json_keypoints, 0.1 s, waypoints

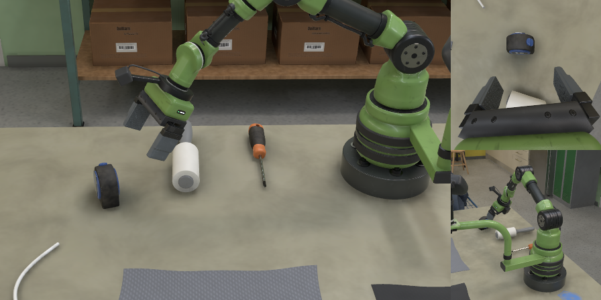R 474 29 110, 50 17 -85, 46 -88 10, 94. Camera 403 1077 756, -6 -84 -54, -100 6 2
{"arm": {"points": [413.1, 9.3, 211.7, 447.5, 79.3, 104.3, 499.6, -21.0, 115.7]}}

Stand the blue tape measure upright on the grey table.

{"arm": {"points": [448.8, 35.4, 196.8, 504.6, 112.9, 104.5, 539.7, 4.9, 104.9]}}
